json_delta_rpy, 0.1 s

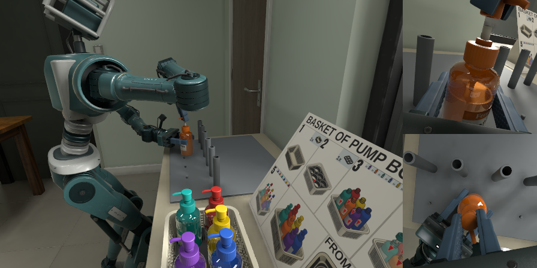R 333 -219 990, 26 -3 -97, -11 -99 0, 19. L 339 -227 895, 51 -86 0, -86 -51 0, 53. Base. Camera -114 -1010 1241, 52 78 -34, 82 -57 -4

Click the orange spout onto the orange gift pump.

{"right": {"grip": 0.00}, "left": {"grip": 0.40}}
